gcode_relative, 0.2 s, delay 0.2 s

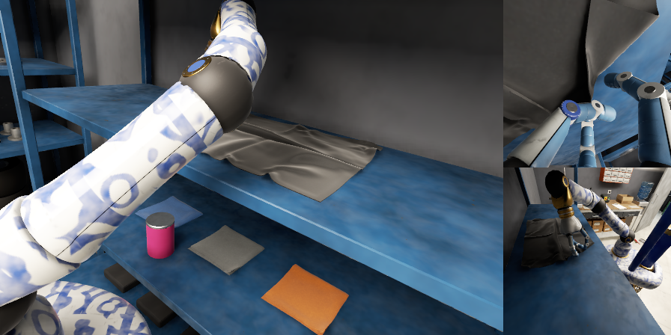R 256 431 1243, -38 7 -92, -92 12 38, 49, tips 0 30 120, 29 17 146, -29 17 147. Camera 295 -276 1424, 15 91 -39, 99 -13 10

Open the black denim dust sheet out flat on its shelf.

G91 G1 X0.5 Y-3.8 Z0.9 A0.1 B2.5 C-0.5 S49.3
